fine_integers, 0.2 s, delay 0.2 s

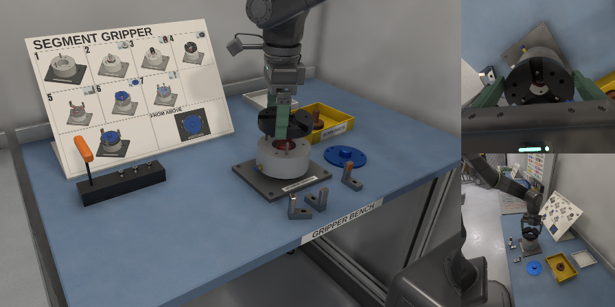R 482 126 134, 0 1 -100, 86 -51 -1, 110. Base. Camera -38 579 459, 72 -48 -51, -55 -84 1
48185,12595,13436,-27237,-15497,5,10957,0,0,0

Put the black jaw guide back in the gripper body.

48203,12541,12467,-27278,-15513,38,10000,-6,2,-1
